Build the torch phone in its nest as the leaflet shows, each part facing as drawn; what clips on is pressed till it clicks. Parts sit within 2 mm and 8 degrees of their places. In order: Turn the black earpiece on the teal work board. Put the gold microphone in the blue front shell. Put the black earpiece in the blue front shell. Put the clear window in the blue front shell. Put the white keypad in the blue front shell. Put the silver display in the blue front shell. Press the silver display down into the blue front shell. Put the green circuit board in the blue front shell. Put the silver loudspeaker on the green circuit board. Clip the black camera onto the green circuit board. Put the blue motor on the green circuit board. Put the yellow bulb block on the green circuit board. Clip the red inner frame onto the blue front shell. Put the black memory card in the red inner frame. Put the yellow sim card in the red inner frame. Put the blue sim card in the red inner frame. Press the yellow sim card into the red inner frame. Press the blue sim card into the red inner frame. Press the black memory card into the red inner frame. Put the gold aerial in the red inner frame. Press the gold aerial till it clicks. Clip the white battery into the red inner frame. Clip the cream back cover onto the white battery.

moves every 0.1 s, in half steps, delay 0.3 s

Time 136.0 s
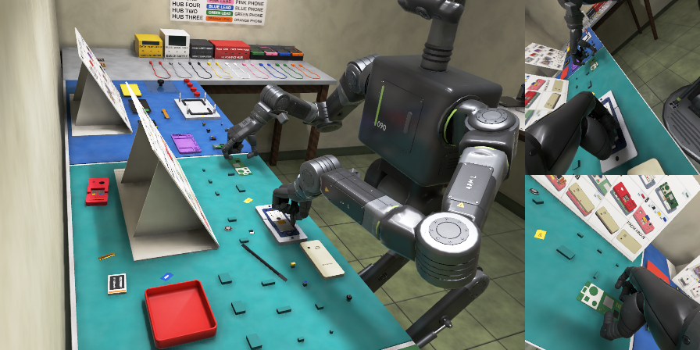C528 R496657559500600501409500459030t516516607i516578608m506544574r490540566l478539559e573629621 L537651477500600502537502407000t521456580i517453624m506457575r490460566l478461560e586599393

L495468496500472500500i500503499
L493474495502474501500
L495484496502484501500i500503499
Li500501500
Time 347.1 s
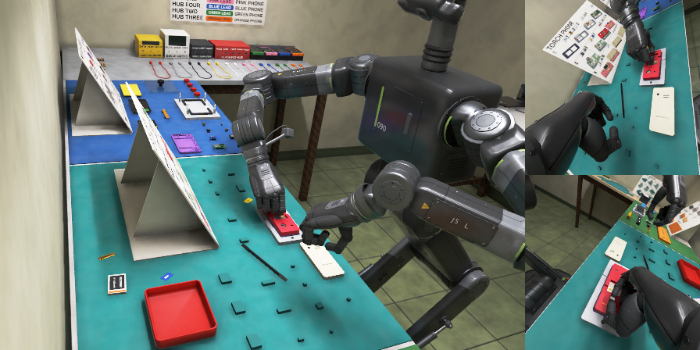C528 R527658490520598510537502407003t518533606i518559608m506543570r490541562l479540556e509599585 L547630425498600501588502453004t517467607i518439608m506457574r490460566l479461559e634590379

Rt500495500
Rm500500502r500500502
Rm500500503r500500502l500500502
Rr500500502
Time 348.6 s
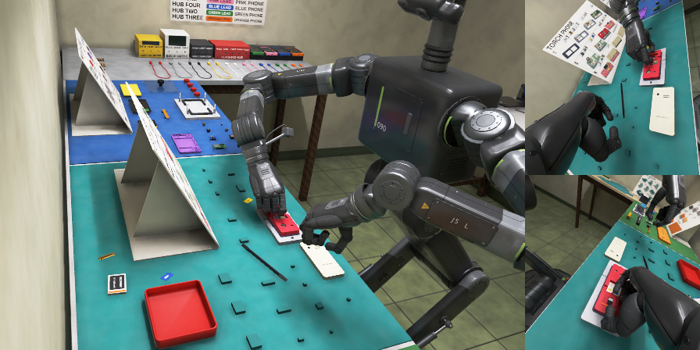C528 R527657490520598510537502407014t518526606i517568608m506543574r490540566l479539560e509599585 L547630425498600501588502453004t517467607i518439608m506457574r490460566l479461559e634590379

R467500536502468501500t500501501i500499501m500500501r500500501l500500501
R467500536502466501500t500501500i500498500l501500500
R467500536500466500500t500503500i500496499m500500498r500500498l500500498
R468502534500468500500t500499500i499500500m500501500r500500501l501500500
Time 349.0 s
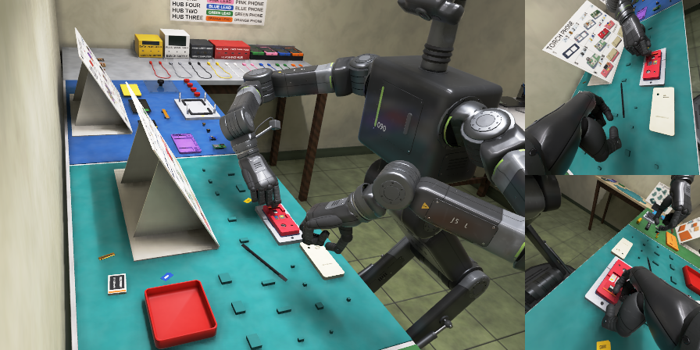C528 R521655497518598513553502415011t517529606i517565607m506543573r490540565l478539559e508598586 L547630425498600501588502453004t517467607i518439608m506457574r490460566l479461559e634590379

R471510531500468500500t500499500i500501500r500500501l500500501e493492486
R474518526502468501500r500500501
R478528521501472503500m500500501
R482532516499478502500
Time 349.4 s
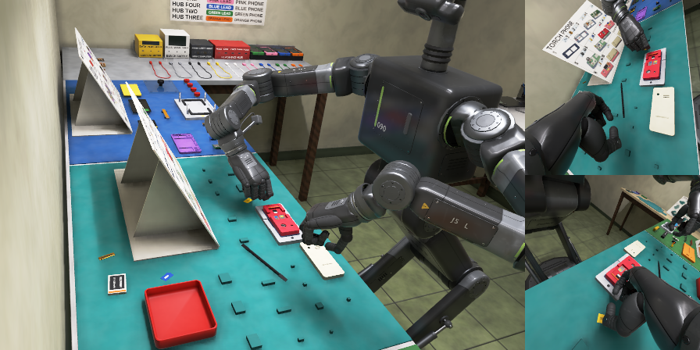C528 R514656504514598516571502430009t517530606i518564607m506543573r490540565l479539559e508598585 L547630425498600501588502453004t517467607i518439608m506457574r490460566l479461559e634590379

R492524509500488500500
hold
R501500503
hold
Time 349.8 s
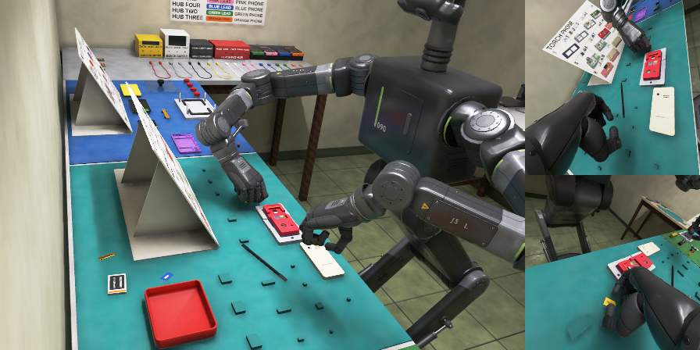C528 R510662508510598519582502443011t517529606i518565608m506544574r490540566l479539560e507598582 L547630425498600501588502453004t517467607i518439608m506457574r490460566l479461559e634590379

hold
R499500502
R499506502
R502508501
R502506501
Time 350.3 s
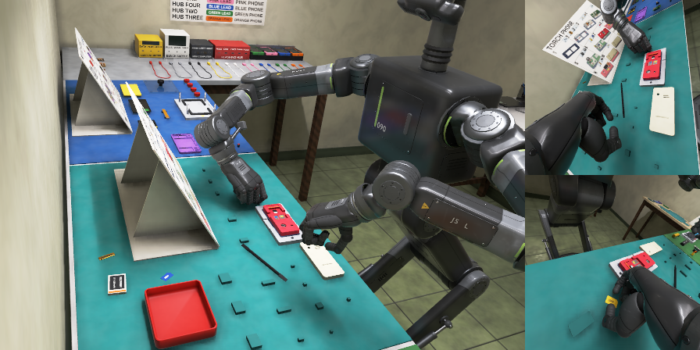C528 R510662508510598519583502444011t517529606i518565608m506544574r490540566l479539560e507599581 L547630425498600501588502453004t517467607i518439608m506457574r490460566l479461559e634590379

R502502501
R501502503
hold
hold
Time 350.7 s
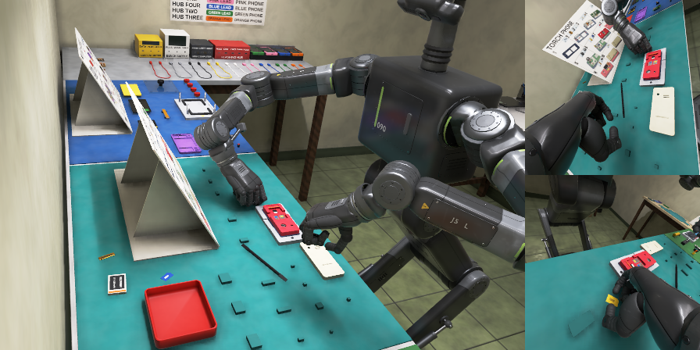C528 R510664508510598519583503444011t517529606i518565607m506544574r490540566l479539560e507599581 L547630425498600501588502453004t517467607i518439608m506457574r490460566l479461559e634590379

hold
Ri499500501
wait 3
Ri499501502
R499500502500500500500t500504501i500496501
hold
Rt500504500i501495500
Rt500503500i501494500
hold
Rt500502500i500495500
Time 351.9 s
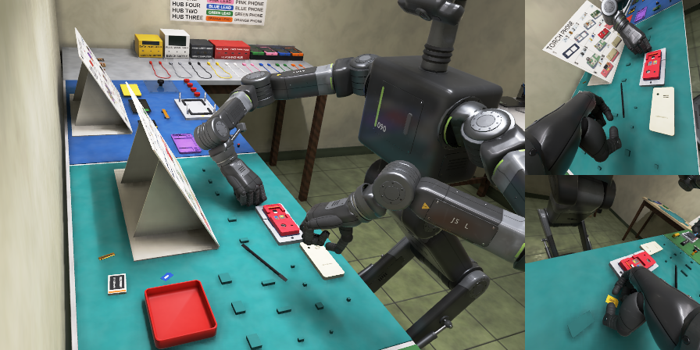C528 R510664508510598519583502444006t517532607i518563608m506544574r490540566l479539560e507599581 L547630425498600501588502453004t517467607i518439608m506457574r490460566l479461559e634590379

Rt500498499i500499499
Rt500499498i500498498m500500498r500500498l500500498
R500500504t501501498i501497498m500500497r500500497
Rm500500497l501500497
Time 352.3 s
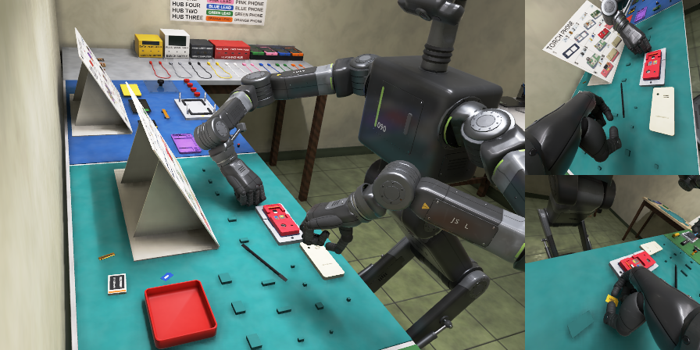C528 R510664508510598519583502444003t517533607i518559609m506544574r490540566l479539560e507599581 L547630425498600501588502453004t517467607i518439608m506457574r490460566l479461559e634590379

R501500503t500502500i500498500m500500497r500501498l501501498
Rr500501498
Rl500501499
hold
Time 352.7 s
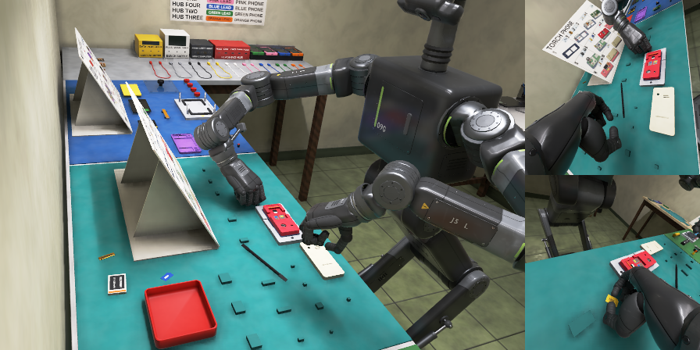C528 R510664509510598519583502444004t518532606i519558607m506544571r490540563l479539558e507599581 L547630425498600501588502453004t517467607i518439608m506457574r490460566l479461559e634590379

hold
R500498500
hold
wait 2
R502496501
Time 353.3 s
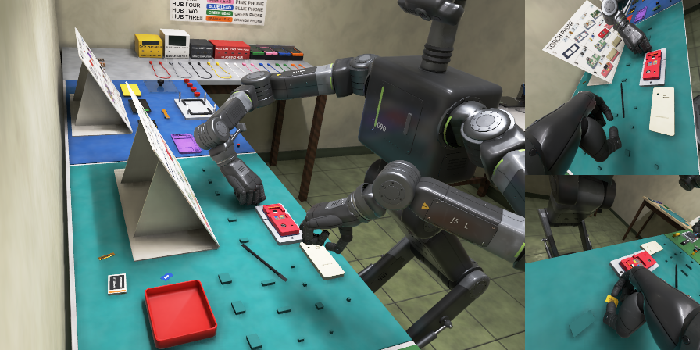C528 R510664509510598519583502444003t518533607i518559608m506544569r490541562l479540556e507599581 L547630425498600501588502453004t517467607i518439608m506457574r490460566l479461559e634590379

R502494501
R502492501i501497499
R499490502
hold
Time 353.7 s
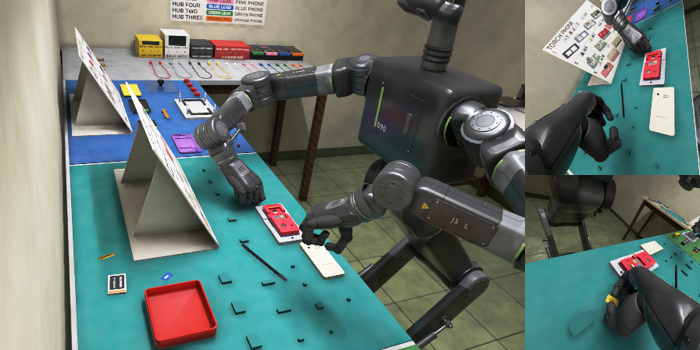C528 R510663508510598519583502444003t518533607i518559608m506544569r490541562l479540556e507599581 L547630425498600501588502453004t517467607i518439608m506457574r490460566l479461559e634590379

hold
hold
R502486501500516500500
R503476497500530500500
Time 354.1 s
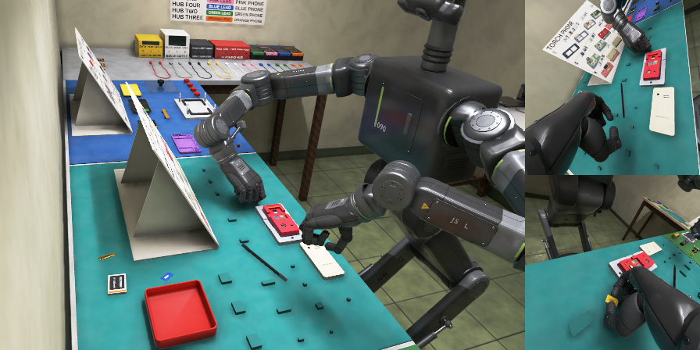C528 R510662508510598519583502444003t518533607i519558608m506544569r490541562l479540556e507599581 L547630425498600501588502453004t517467607i518439608m506457574r490460566l479461559e634590379

R506474496498538499500
R509478493498540499500
R509482493500540500500
R510482491500540500500
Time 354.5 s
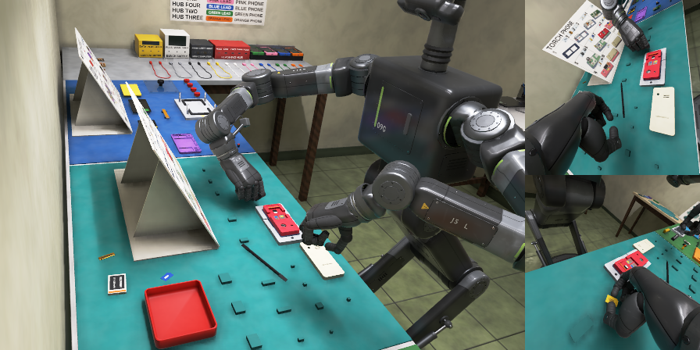C528 R510659507513598517575502434003t518533607i519558608m506544569r490541562l479540556e508598584 L547630425498600501588502453004t517467607i518439608m506457574r490460566l479461559e634590379

R514486488500538500500
R517492486497538501500e510490528
R517496486497538501500
R517498486500540500500
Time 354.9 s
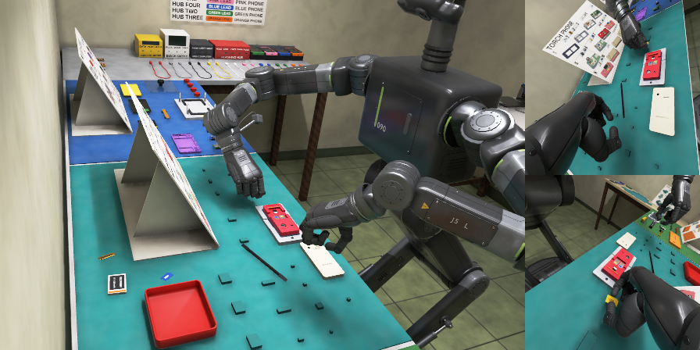C528 R512656505517598513554502416003t518533607i519558608m506544569r490541562l479540556e510597590 L547630425498600501588502453004t517467607i518439608m506457574r490460566l479461559e634590379

R517498486500540500500
R518498484500538500500
R517498486499538502500
R519498486500540500500
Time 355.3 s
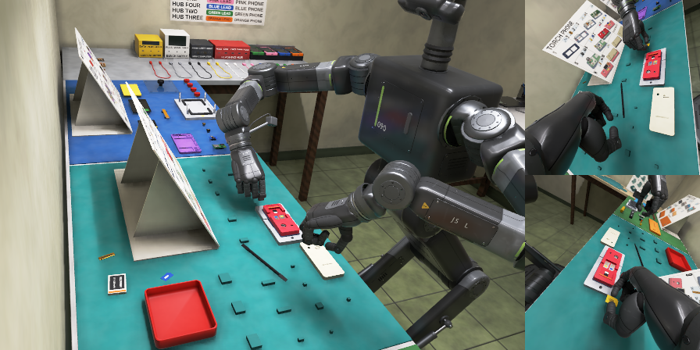C528 R515655501520598508529502404003t518533607i519558608m506544569r490541562l479540556e511596595 L547630425498600501588502453004t517467607i518439608m506457574r490460566l479461559e634589379

R519498486500540500500
R518500484500538500500
R518498484499538502500
R518498484497538501500
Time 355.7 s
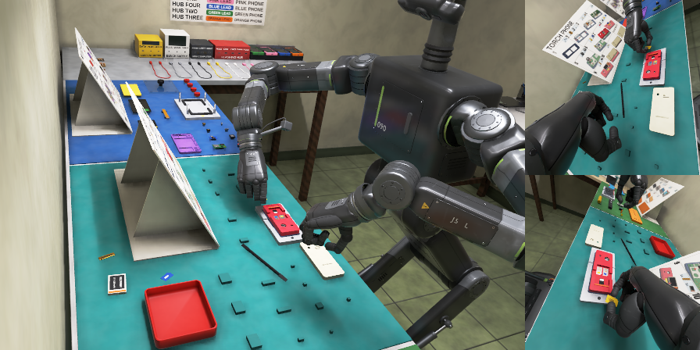C528 R517655498520598503506502400003t518533607i519558608m506544569r490541562l479540556e513595599 L547630425498600501588502453004t517467607i518439608m506457574r490460566l479461559e634589379

R520498484498540499500e500508496
R520498484500540500500
R518498484500540500500
R516496483500540500500
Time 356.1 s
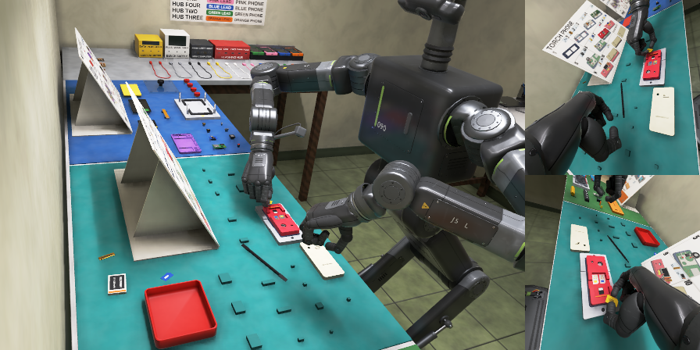C528 R520655494520598497476502403003t518533607i519558608m506544569r490541562l479540556e514597600 L547630425498600501588502453004t517467607i518439608m506457574r490460566l479461559e634589379

R518498484500540500500
R518498484500538500500
R518500484500538500500
R514500487499540502500
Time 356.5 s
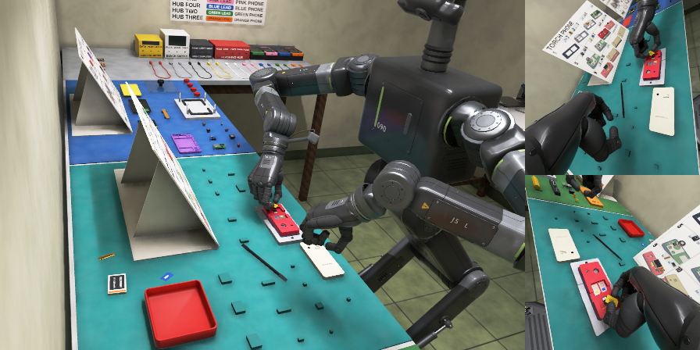C528 R523655490519598492450502413003t518533607i519558608m506544569r490541562l479540556e514600597 L547630425498600501588502453004t517467607i518439608m506457574r490460566l479461559e634590379

R514502488499540502500
R513502490500540500500
R512504492500538500500
R510504491500538500500e503530451
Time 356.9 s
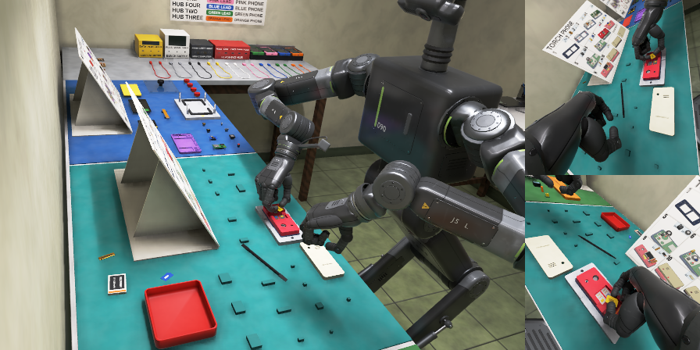C528 R525655487515598486429501430003t518533607i519558608m506544569r490541562l479540556e514608590 L547630425498600501588502453004t517467607i518439608m506457574r490460566l479461559e634590379

R510504491500538500500e503530447
R510502491499536502500e506530446
R508500497500524500500e507522464
R504498500500510500500e503508484
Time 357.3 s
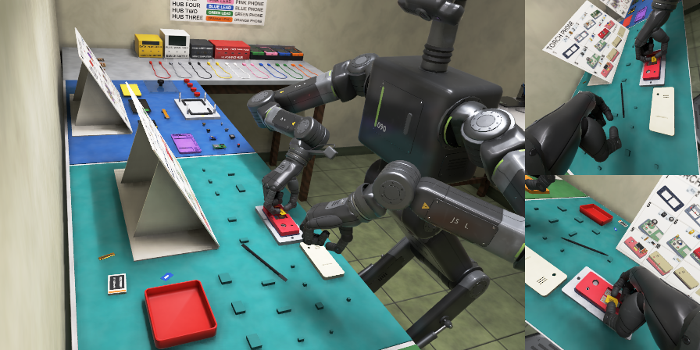C528 R527656485511598483413501451003t518533607i519558608m506544569r490541562l479540556e515615582 L547630425498600501588502453004t517467607i518439608m506457574r490460566l479461559e634590379

R501500503502502501500e502500496
Re501500498
hold
R499500502
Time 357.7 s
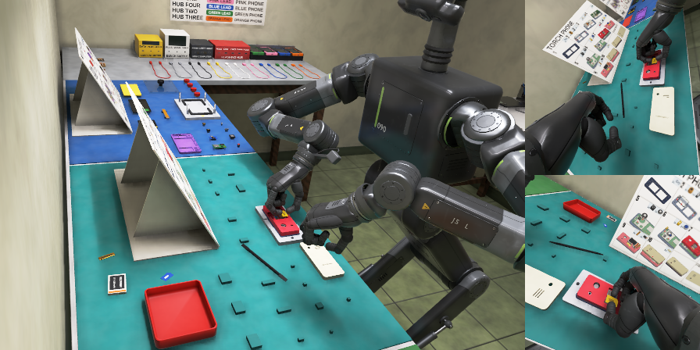C528 R528656484508598481407501465003t518533607i519558608m506544569r490541562l479540556e516619575 L547630425498600501588503453004t517467607i518439608m506457574r490460566l479461559e634590379

R497502501
R495504502
R497506503
hold
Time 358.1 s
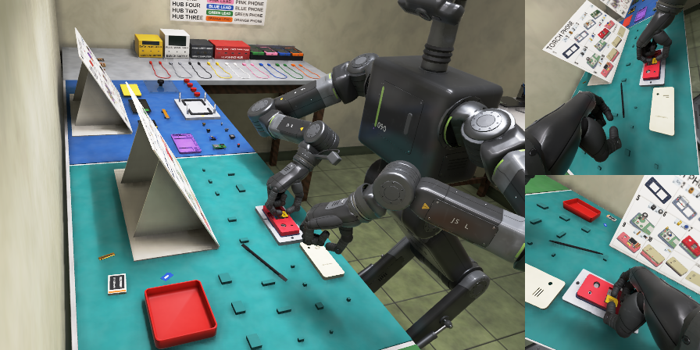C528 R528657484508598482407501464003t518533607i519558608m506544569r490541562l479540556e516619574 L547630425498600501588502453004t517467607i518439608m506457574r490460566l479461559e634590379

hold
hold
R502500501
hold
hold
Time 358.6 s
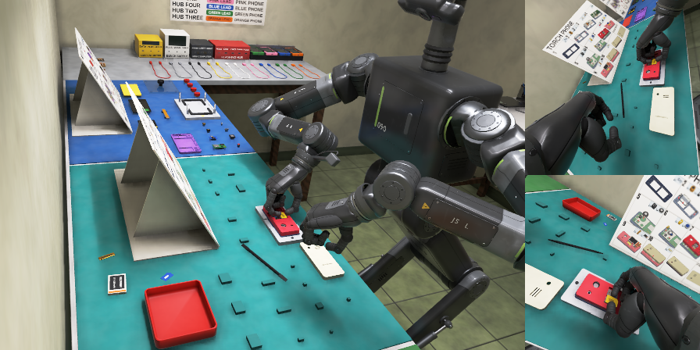C528 R527658484508598482407501464003t518533607i519558608m506544569r490541562l479540556e516619575 L547630425498600501588502453004t517467607i518439608m506457574r490460566l479461559e634590379

hold
hold
R502498501
hold
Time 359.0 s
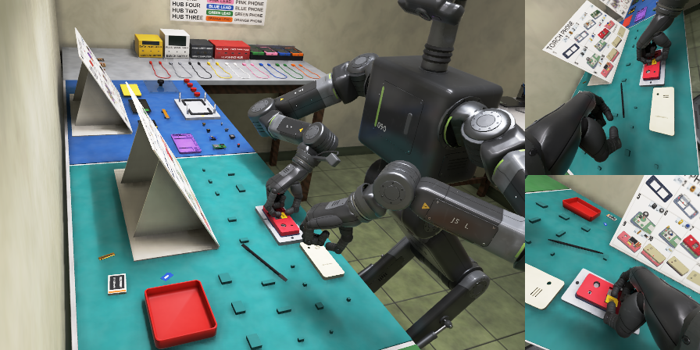C528 R527658484508598482407501464003t518533606i519558608m506544569r490541562l479540556e516619575 L547630425498600501588502453004t517467607i518439608m506457574r490460566l479461559e634590379

hold
hold
Ri500498499
Rt500499500i500499500
Ri500501500
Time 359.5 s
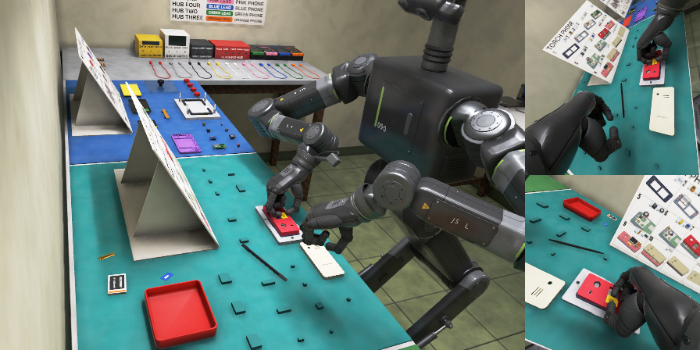C528 R528658484508598482407501464003t518533606i519558608m506544569r490541562l479540556e516619575 L547630425498600501588502453004t517467607i518439608m506457574r490460566l479461559e634590379

Rt500498500i500502500
Rt500497500i500504500
Rt500492500i499509499m500500502r500500502l500500501
Rt499492501i498510499m500500504l500499502
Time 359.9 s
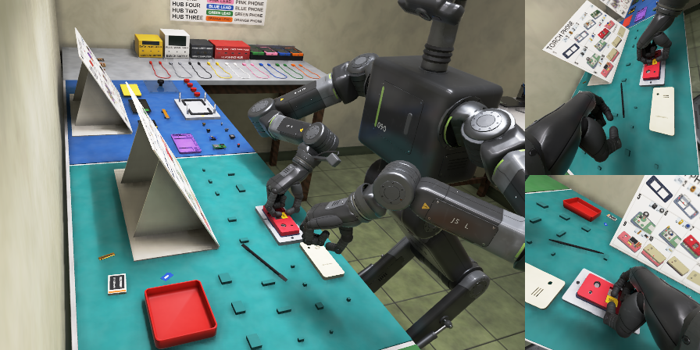C528 R528658484508598482407501464004t518532606i519558609m506544569r490541562l479540556e516619575 L547630425498600501588502453004t517467607i518439608m506457574r490460566l479461559e634590379

Rt499495500l500499503
Ri499503500m500500503r500500502
Rr500500502
R499496502
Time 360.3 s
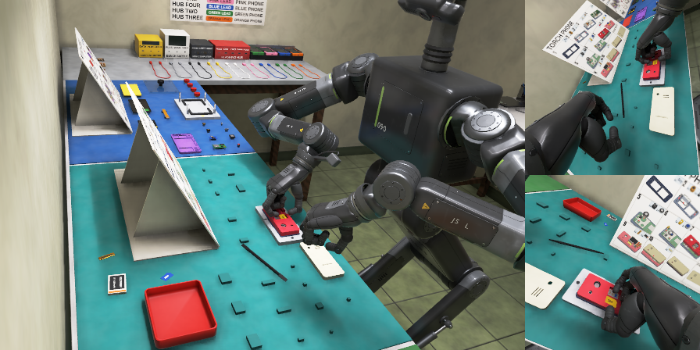C528 R528658484508598482407501464016t517524607i517568608m506543572r490541563l479540557e516619575 L547630425498600501588502453004t517467607i518439608m506457574r490460566l479461559e634590379

R499490502r500499501
R499488502
hold
hold
hold
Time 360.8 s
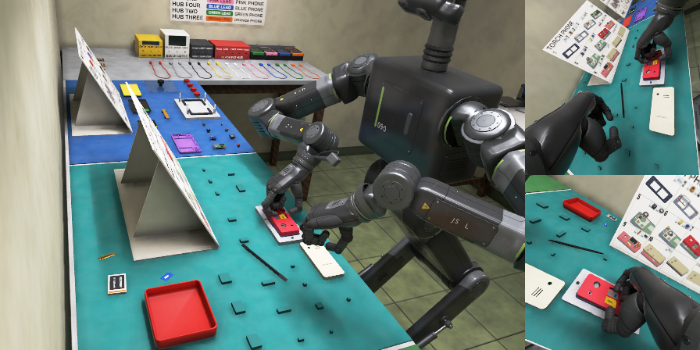C528 R528657484508598482407501464017t517524606i517570608m506543574r490541565l479539559e516619575 L547630425498600501588502453004t517467607i518439608m506457574r490460566l479461559e634590379

R496486498504486502500t501505500i501495500
R493476495507470505500
R491474492507462505500
R489480491505460504500t500500499i500499499
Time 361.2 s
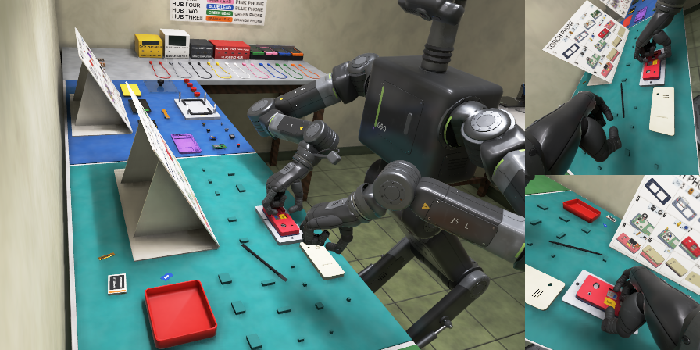C528 R528656484508598482407501464017t517524606i517570608m506543574r490540566l479539559e516619574 L547630425498600501588502453004t517467607i518439608m506457574r490460566l479461559e634590379

R487486490500460504500t500500499i500499499m500500498r500501498l500500498e483462523
R486490492500460504500t500501500i500499500m500500501r500500501l500500501e486464527
R486494492500460504500t500499500i500498500m500500499r500500499l501500500
R484494491499458502500t500501501i500500501m500500501r500500501l501500501
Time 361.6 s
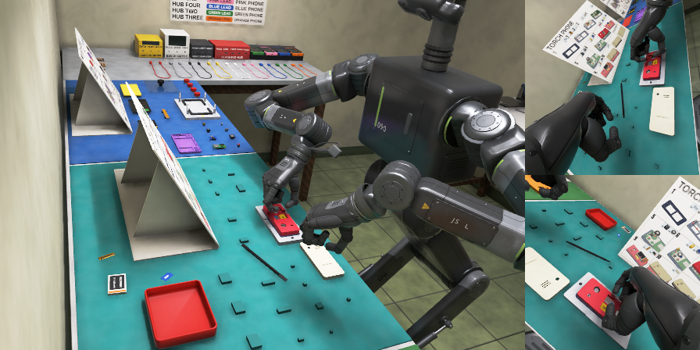C528 R526652482509599488419500441011t517528606i518565607m506543574r490540566l479539559e512613576 L547630425498600501588502453004t517467607i518439608m506457574r490460566l479461559e634590379

R485494489499460502500
R484494491498460504500
R485494489498460504500
R485494489498460504500
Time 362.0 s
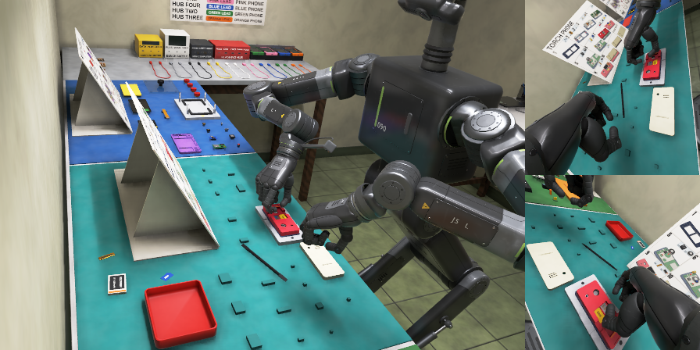C528 R523651479509599491440498420010t517529606i518564608m506543574r490540565l479539559e510607580 L547630425498600501588502453004t517467607i518439608m506457574r490460566l479461559e634590379

R485494489498460504500
R486494492500460504500
R486494492500460504500
R485492489498458504500
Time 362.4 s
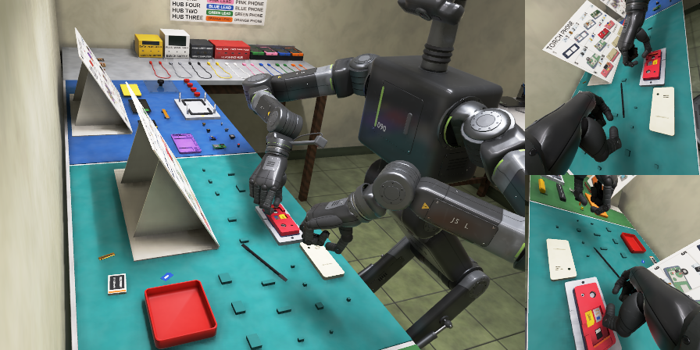C528 R521650477508599493464497407010t517529607i518564608m506543574r490540566l479539559e509602583 L547630425498600501588502453004t517467607i518439608m506457574r490460566l479461559e634590379

R485494489498458504500
R485494489500460504500
R487496490500460504500
R487494490500460504500
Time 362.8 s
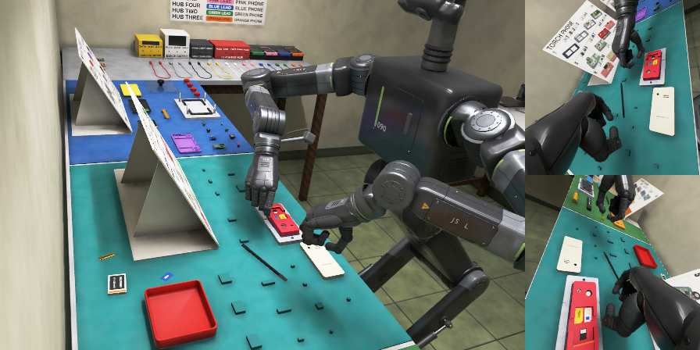C528 R518649474507600495492496400010t517529607i518564608m506543574r490540566l479539559e507597581 L547630425498600501588502453004t517467607i518439608m506457574r490460566l479461559e634590379

R486494492500460504500
R486494492500458504500
R487494490498458504500e493494466
R487494490498458504500
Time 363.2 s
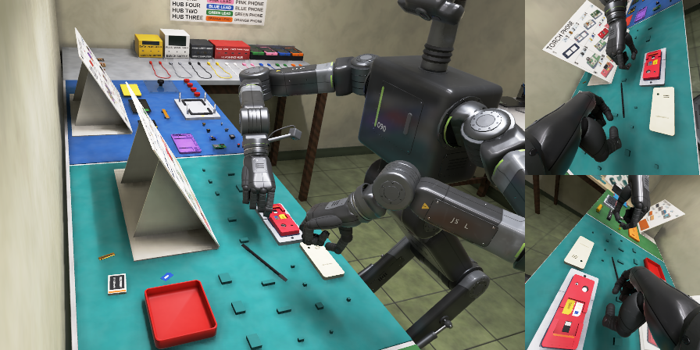C528 R516648472506600497516496401010t517529607i518564608m506543574r490540566l479539559e505595577 L547630425498600501588502453004t517467607i518439608m506457574r490460566l479461559e634590379

R487494490500460504500
R487494490500460504500
R487494490500460504500
R486496492500460504500
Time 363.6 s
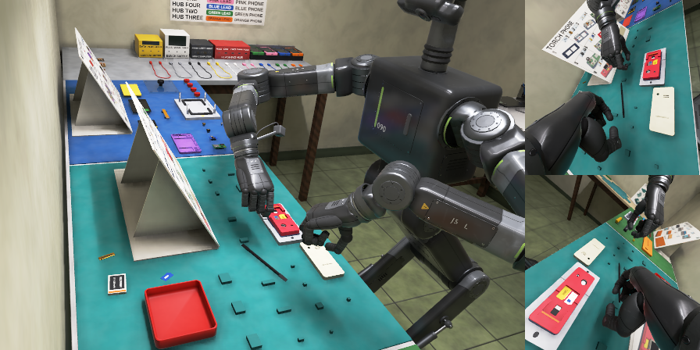C528 R514647470503600499547497412010t517529607i518564608m506543574r490540566l479539559e504594571 L547630425498600501588502453004t517467607i518439608m506457574r490460566l479461559e634590379

R487494490500460504500
R489494491500462504500
R493496495499476502500
R497498501500490500500
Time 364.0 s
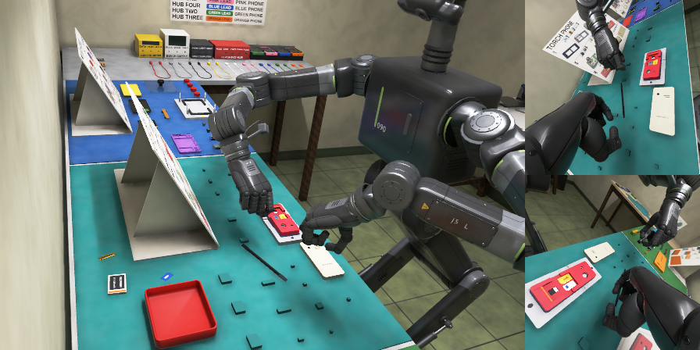C528 R511647468501600499570499428010t517529607i518564608m506543574r490540566l479539559e503594562 L547630425498600501588502453004t517467607i518439608m506457574r490460566l479461559e634590379

hold
R501498503
hold
B500501497
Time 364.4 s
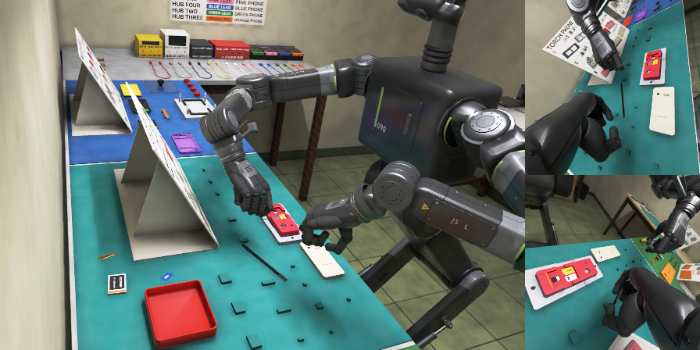C528 R510646467500600500579500439010t517529607i518564608m506543574r490540566l479539559e504594556 L547630425498600501588502453004t517467607i518439608m506457574r490460566l479461559e634590379

B501504486
B503509472
B505514458
B507517446
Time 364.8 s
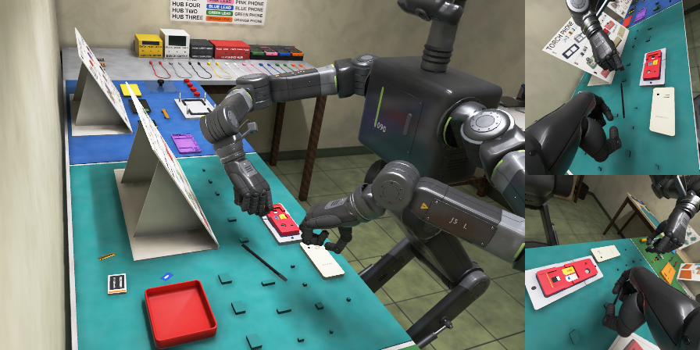C528 R510646467500600500579500439010t517529607i518564608m506543574r490540566l479539559e504594556 L547630425498600501588502452004t517467607i518439608m506457574r490460566l479461559e633590379

B508520436
B509522429
B509523427
B509523427
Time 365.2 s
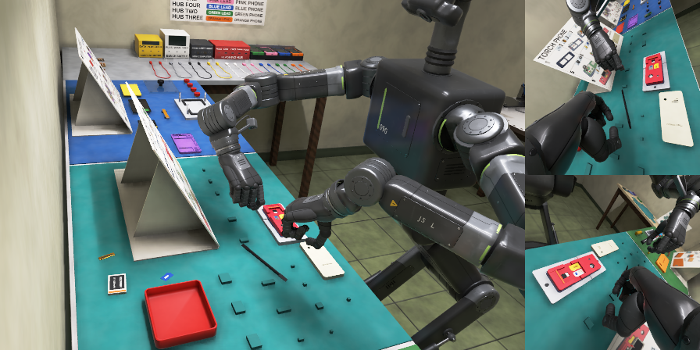C528 R505646475500600500570500428010t517529607i518564608m506543574r490540566l479539559e509594562 L535630428498600502580502441004t517467607i518439608m506457574r490460566l479461559e618590371

B509522431
B508520438
B507517446
B505513458
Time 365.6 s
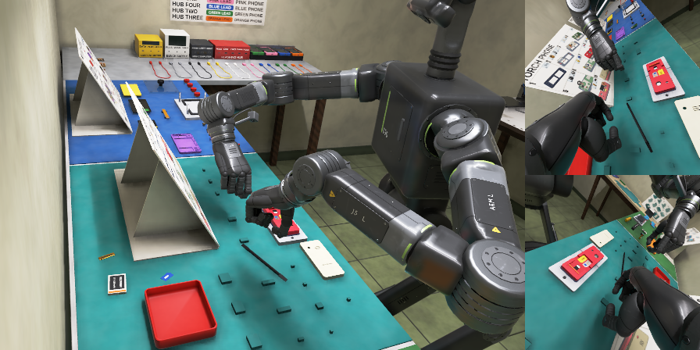C528 R499646488500600500552500415010t517529607i518564608m506543574r490540566l479539559e522594572 L518630435499600502566502425004t517467607i518439608m506457574r490460566l479461559e587590363

B503508473
B501504487
hold
hold
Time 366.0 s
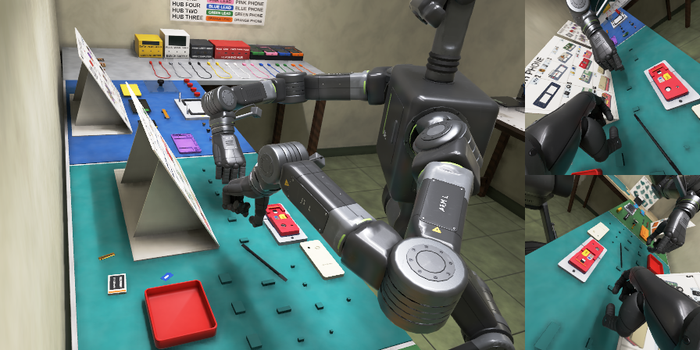C528 R496646497500600500539500408010t517529607i518564608m506543574r490540566l479539559e533594578 L508631442499600502554502416004t517467607i518439608m506457574r490460566l479461559e562590361

hold
hold
L484510480502490496500t500505500i500496500
L467520458505480493500
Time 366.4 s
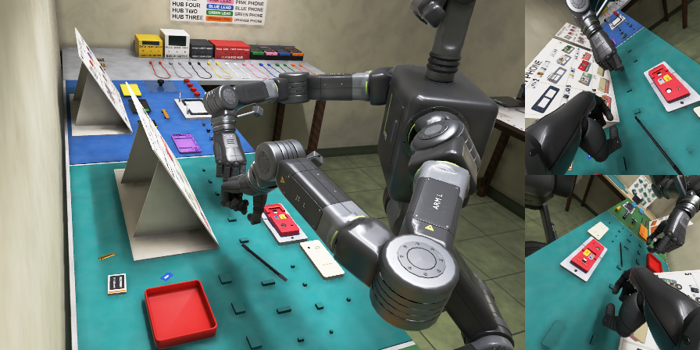C528 R496646498500600500538500408010t517529607i518564608m506543574r490540566l479539559e535594579 L507630444499600502553502415004t517467607i518439608m506457574r490460566l479461559e559590361

L455526445507474491500t500504500
L455526445505474491500
L452528449505476491500
L450528456505478491500
